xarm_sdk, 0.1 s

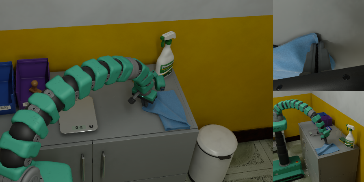R 524 -580 22, 20 -17 -97, 67 75 0, 2. Camera -770 -154 1394, 70 -20 -69, -21 -98 8
arm.set_servo_cartesian([524.4, -579.9, 21.8, 180.0, 15.2, 138.3])
arm.set_gripper_position(19)

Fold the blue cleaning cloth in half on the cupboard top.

arm.set_servo_cartesian([529.3, -590.9, 45.0, 179.9, 18.7, 137.5])
arm.set_gripper_position(0)
